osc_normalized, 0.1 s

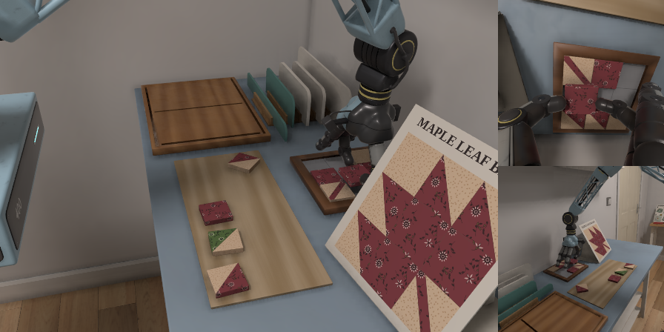R 770 156 57, -2 8 -100, -7 99 8, 47, tips 0 -37 158, 30 111 168, 0 34 161, -30 111 168. Camera 332 -595 598, 22 82 -53, 97 -26 1

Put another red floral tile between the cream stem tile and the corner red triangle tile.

[0.027, -0.011, -0.018, 0.000, 0.004, -0.025, 0.58, 0.000, 0.000, 0.000, 0.000, 0.000, 0.000, 0.000, 0.000, 0.000, 0.000, 0.000, 0.000]
